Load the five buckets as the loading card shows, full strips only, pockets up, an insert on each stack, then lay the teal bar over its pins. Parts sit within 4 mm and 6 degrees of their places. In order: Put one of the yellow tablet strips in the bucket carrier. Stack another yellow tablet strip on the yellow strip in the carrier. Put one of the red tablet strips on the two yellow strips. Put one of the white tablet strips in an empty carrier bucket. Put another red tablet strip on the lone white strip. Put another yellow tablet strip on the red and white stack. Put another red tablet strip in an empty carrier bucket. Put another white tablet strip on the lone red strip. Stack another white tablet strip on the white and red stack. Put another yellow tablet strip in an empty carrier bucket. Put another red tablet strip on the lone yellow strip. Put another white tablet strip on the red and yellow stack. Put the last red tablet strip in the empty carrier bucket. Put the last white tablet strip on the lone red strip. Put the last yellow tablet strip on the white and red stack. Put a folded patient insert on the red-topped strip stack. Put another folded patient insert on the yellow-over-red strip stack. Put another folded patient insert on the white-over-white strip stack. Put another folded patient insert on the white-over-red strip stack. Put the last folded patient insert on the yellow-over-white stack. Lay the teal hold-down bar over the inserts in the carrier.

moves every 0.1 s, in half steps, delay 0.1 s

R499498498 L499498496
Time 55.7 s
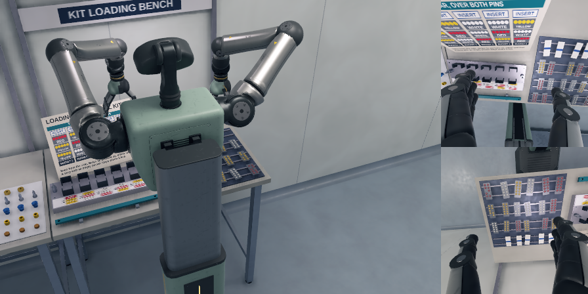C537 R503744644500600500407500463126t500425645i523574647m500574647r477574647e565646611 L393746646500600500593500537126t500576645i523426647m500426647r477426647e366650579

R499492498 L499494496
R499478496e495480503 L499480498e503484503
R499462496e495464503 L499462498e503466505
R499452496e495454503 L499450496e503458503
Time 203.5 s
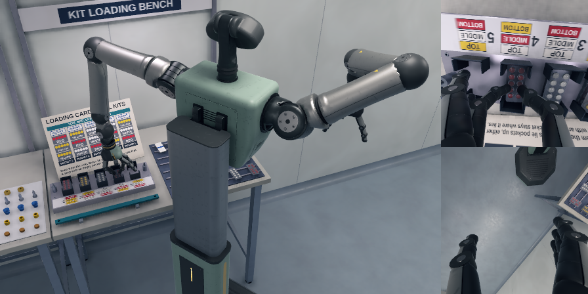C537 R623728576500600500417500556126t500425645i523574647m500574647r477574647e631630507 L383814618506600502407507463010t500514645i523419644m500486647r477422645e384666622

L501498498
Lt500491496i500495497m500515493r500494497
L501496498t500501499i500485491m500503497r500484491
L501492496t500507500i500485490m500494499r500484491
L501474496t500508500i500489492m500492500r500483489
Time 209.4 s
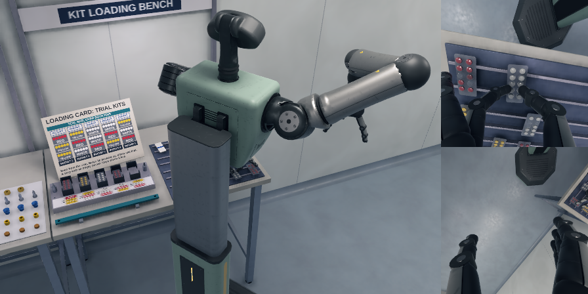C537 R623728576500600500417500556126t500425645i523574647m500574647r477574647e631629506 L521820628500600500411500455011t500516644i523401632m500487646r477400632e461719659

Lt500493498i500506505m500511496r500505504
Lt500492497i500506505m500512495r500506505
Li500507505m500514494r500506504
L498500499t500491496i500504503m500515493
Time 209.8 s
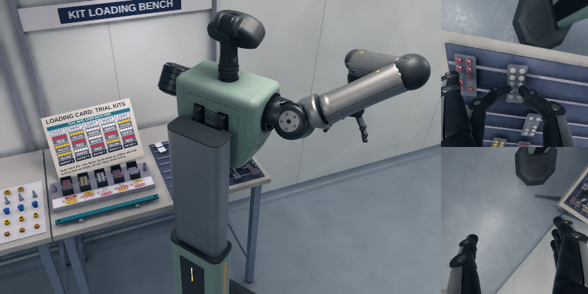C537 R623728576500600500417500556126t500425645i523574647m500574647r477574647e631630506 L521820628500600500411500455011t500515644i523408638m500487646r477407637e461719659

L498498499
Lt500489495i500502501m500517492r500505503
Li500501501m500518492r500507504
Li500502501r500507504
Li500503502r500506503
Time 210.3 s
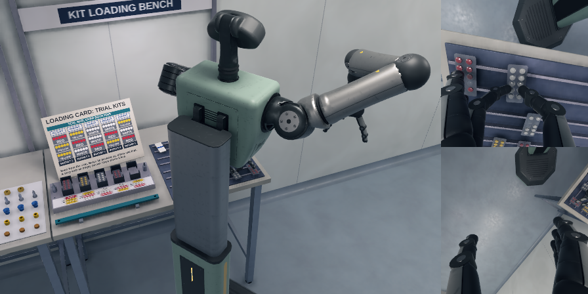C537 R623728576500600500417500556126t500425645i523574647m500574647r477574647e631629506 L521820628500600500411500455011t500516644i523411640m500487646r477414641e461719659

Li500502501r500505503
Lt500488495i500502501r500505502
L498496499
L496476501i500503501
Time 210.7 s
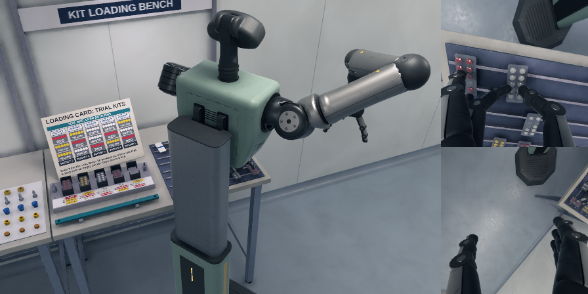C537 R623728576500600500417500556126t500425645i523574647m500574647r477574647e631629506 L521820628500600500411500455011t500516644i523414642m500487646r477421645e461718659

L489456501
L464448496i500503502r500501500
L436448492i500505502e453456518
L411464491e433450514
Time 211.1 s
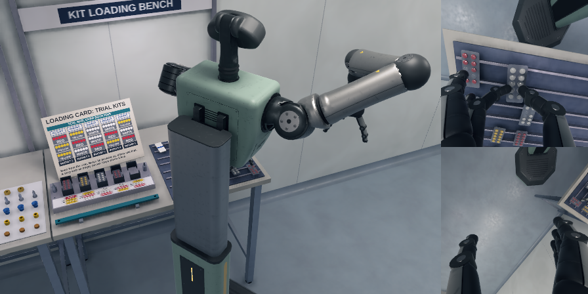C537 R623728576500600500417500556126t500425645i523574647m500574647r477574647e631630506 L516810628500600500411501455011t500516644i523417643m500487646r477423645e454712662

L398482491500502500500i500502501e413462500
L393490488i500502501e400472485
L391490487500502500500e386478471
L395490490500502500500
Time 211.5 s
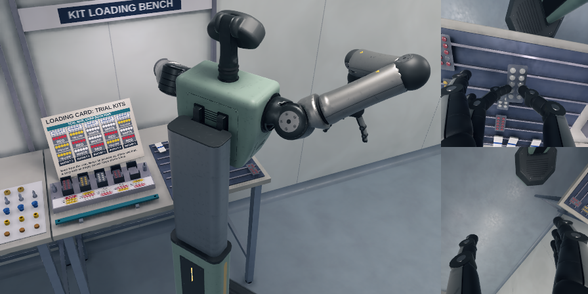C537 R623728576500600500417500556126t500425645i523574647m500574647r477574647e631630506 L494806626501600501410501456011t500516644i523421645m500487646r477423645e431705660

L394488492500502500500
L392488491500502500500
L393492488500502500500
L393492488500502500500
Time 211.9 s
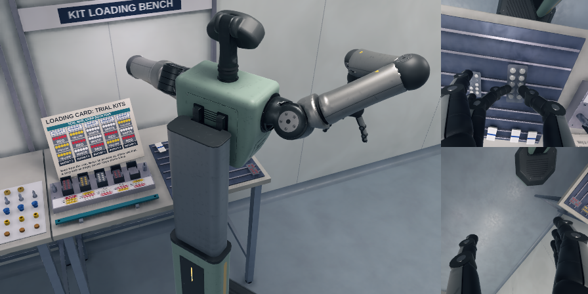C537 R623728576500600500417500556126t500425645i523574647m500574647r477574647e631630506 L470804625501600501410501457011t500516644i523422645m500487646r477423645e405694647

L393492488500502500500
L395492488500504500500
L397492489
L395494490501502498500
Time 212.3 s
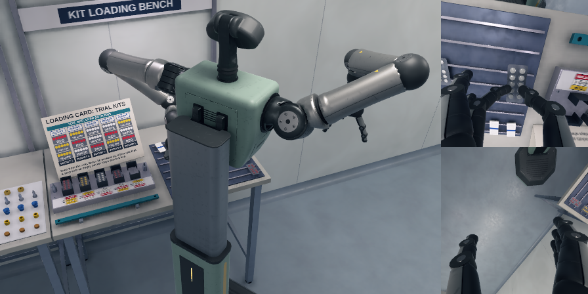C537 R623728576500600500417500556126t500425645i523574647m500574647r477574647e631630506 L447802623500600501409500459011t500516644i523422645m500487646r477423645e387678629

L395496490501502498500e461432418
L395496490
L393498490500502500500
L395500488500504500500
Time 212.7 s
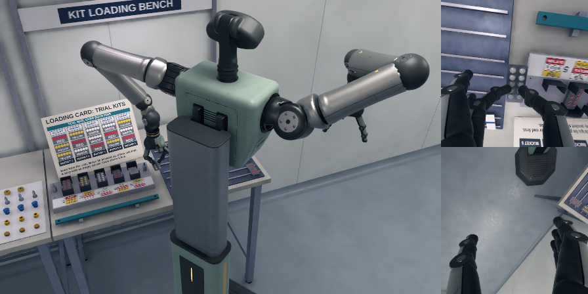C537 R623728576500600500417500556126t500425645i523574647m500574647r477574647e631630507 L424802622501600501408501460011t500516644i523422645m500487646r477423645e381664613

L396502486
L396502486501502498500e495470461
L398502487
L400506485500502500500
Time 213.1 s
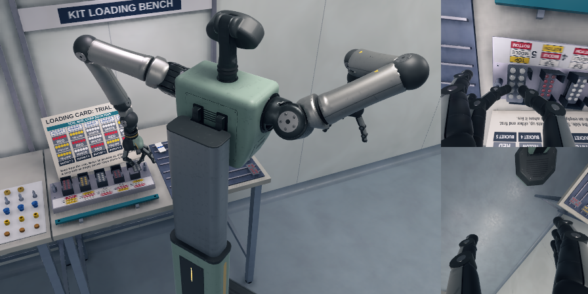C537 R623728577500600500417500556126t500425645i523574647m500574647r477574647e631630507 L400802620502600500407502462011t500516644i523422645m500487646r477423645e379657605

L412512487
L442520491
L473524494
L490516497
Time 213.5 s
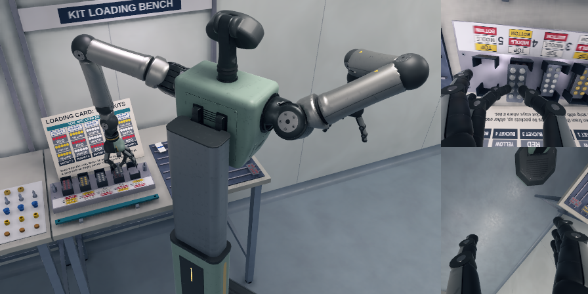C537 R623728576500600500417500556126t500425645i523574647m500574647r477574647e631630507 L384806618502600500407502463011t500516644i523422645m500487646r477423645e379659606

hold
L501498496
hold
hold
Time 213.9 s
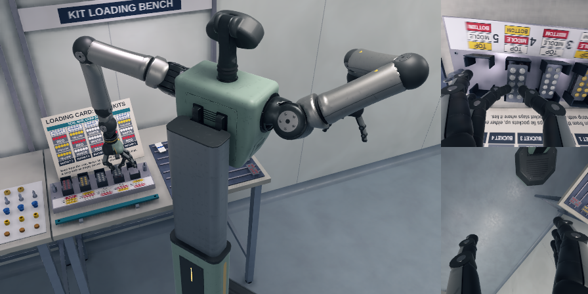C537 R623728577500600500417500556126t500425645i523574647m500574647r477574647e631630507 L384807618502600500407502463011t500516644i523422645m500487646r477423645e379660607

hold
L501498496
L503498497
hold
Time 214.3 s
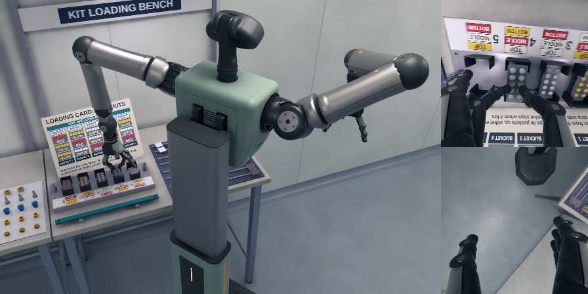C537 R623728577500600500417500556126t500425645i523574647m500574647r477574647e631630507 L384807618502600500407502463011t500516644i523422645m500487646r477423645e379659607

hold
hold
L499510498
L499520498
L500524500502502501500
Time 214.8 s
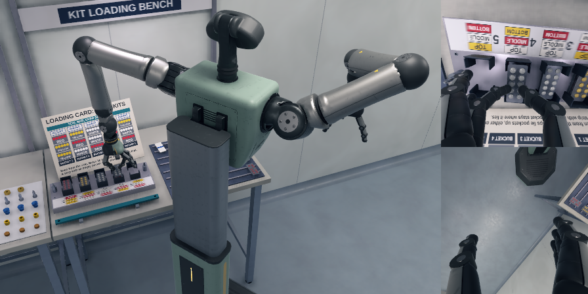C537 R623728576500600500417500556126t500425645i523574647m500574647r477574647e631630507 L384809618502600500407502463011t500516644i523422645m500487646r477423645e380662608

L498522499
L499512498
hold
hold
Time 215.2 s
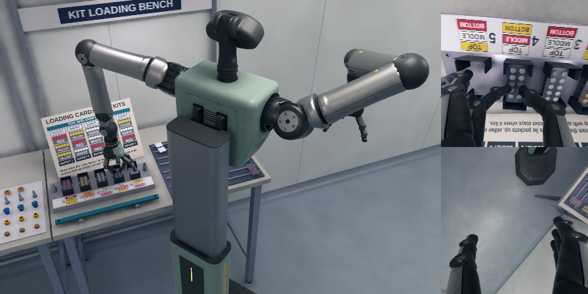C537 R623728577500600500417500556126t500425645i523574647m500574647r477574647e631630507 L384813618502600501407502464011t500516644i523422645m500487646r477423645e380664611

hold
Lt500490496i500498499m500516493r500497499e504498509
L501496498t500496498i500488494m500507497r500487494
Lt500504500i500481488m500496500r500480489e504496509
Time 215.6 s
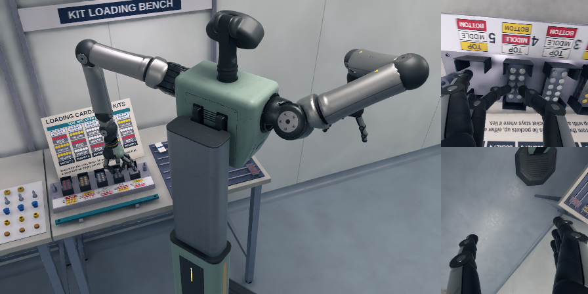C537 R623728576500600500417500556126t500425645i523574647m500574647r477574647e631630507 L384812618501600501407502464011t500516644i523421645m500487646r477421644e380664612

L501492498t500506501i500484490m500492501r500483490
L501474498t500507501i500487491m500491501r500488491
L506456502t500503501i500491493m500496501r500493494
L533452516t500503500i500494495m500497500
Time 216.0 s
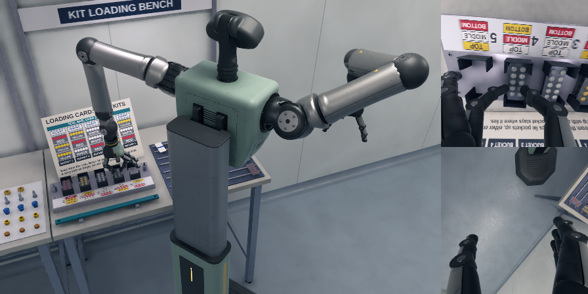C537 R623728577500600500417500556126t500425645i523574647m500574647r477574647e631629507 L384809618501600501407502464023t500521645i523402633m500480646r477402633e380659609

L563460533m500499500
L583476545r500496496
L592492550
L594498550
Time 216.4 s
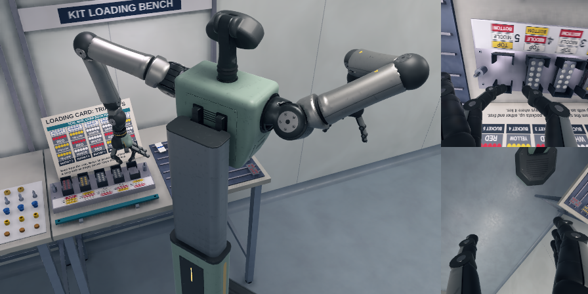C537 R623728576500600500417500556126t500425645i523574647m500574647r477574647e631629507 L399802626501600501407502464026t500522645i523398629m500479646r477401632e381658610

L594496550498498499500r500498498
L594496548
L592498548499500502500
L594502548r500498498
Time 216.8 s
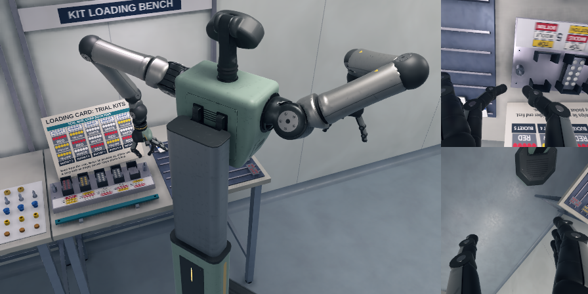C537 R623728577500600500417500556126t500425645i523574647m500574647r477574647e631629507 L419801637501600500407501463026t500523645i523398629m500479646r477402633e383666620

L593506546
L594506550r500495496
L589508551
L589510551
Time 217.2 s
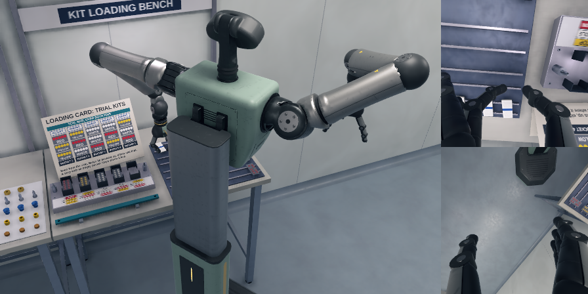C537 R623728577500600500417500556126t500425645i523574647m500574647r477574647e631629507 L440803648501600500407501463026t500523645i523398629m500479646r477402633e390679633

L593512552
L594514550r500498498
L590514547e570556560
L594514548e578548560
